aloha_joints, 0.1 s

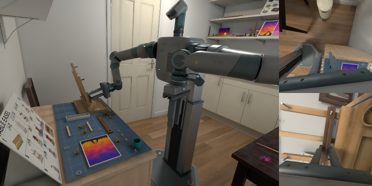R joints 62 69 -118 128 -41 -70 29, 557 -374 905, 96 -1 -29, -29 0 -96, 29. L joints 83 78 -83 137 89 -91 -16, 394 378 1016, 0 -1 -100, 97 26 0, 30. Torso joints 763. Base. Camera 827 788 1324, -51 -80 -31, -85 52 5
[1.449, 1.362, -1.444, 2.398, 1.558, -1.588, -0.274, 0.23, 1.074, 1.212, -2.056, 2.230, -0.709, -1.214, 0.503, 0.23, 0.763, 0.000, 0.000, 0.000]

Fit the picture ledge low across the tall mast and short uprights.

[1.449, 1.363, -1.444, 2.398, 1.558, -1.588, -0.273, 0.23, 1.077, 1.209, -2.055, 2.226, -0.703, -1.211, 0.502, 0.34, 0.763, 0.000, 0.000, 0.000]
